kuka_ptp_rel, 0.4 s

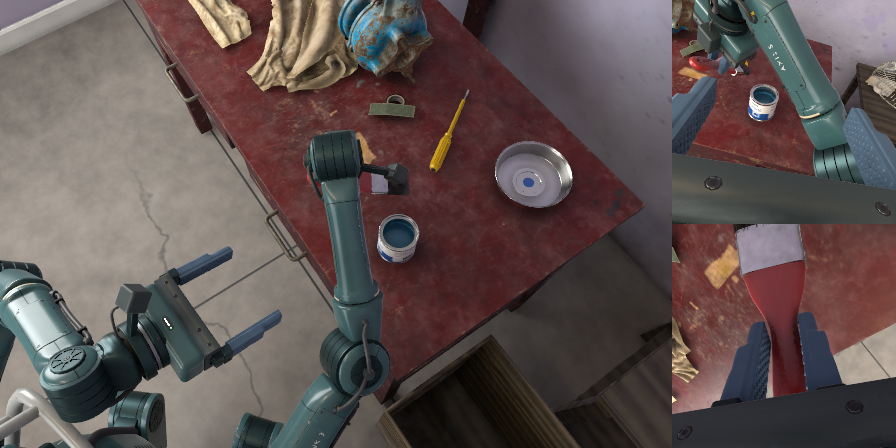R joints 104 26 -56 50 -116 109 94, 627 -282 167, 36 0 -93, -91 -24 -35, 23. L joints 119 -11 -52 88 -127 88 59, 357 -209 343, 73 -61 -31, -64 -77 0, 96. Torso joints 84. Camera 189 -376 981, 39 11 -91, 20 -98 -3

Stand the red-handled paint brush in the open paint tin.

R: PTP_REL {A1 2.50, A2 1.93, A3 4.95, A4 -5.35, A5 3.52, A6 1.51, A7 8.07}
R: GRIP(7.7)
